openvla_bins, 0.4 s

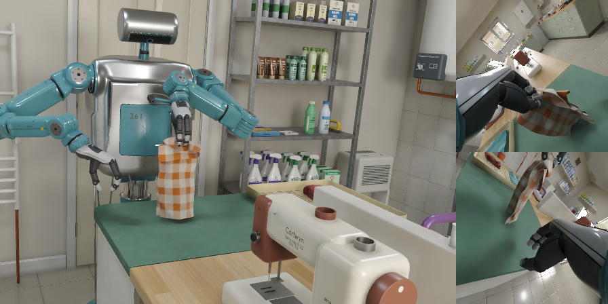R -370 105 1467, 9 98 18, 97 -5 -23, 32, tips 15 23 125, 21 70 125, 4 70 125. L -149 -31 1512, 1 100 1, -37 -1 93, 0, tips 15 -38 125, 22 -53 125, 4 -54 125. Base. Camera 1417, 7 -97 -21

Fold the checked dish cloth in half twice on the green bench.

128 128 128 128 128 128 86 128 128 128 128 128 128 128 128 128 141 111 124 130 161 135 0 128 128 128 128 128 128 128 128 128 128 128 128
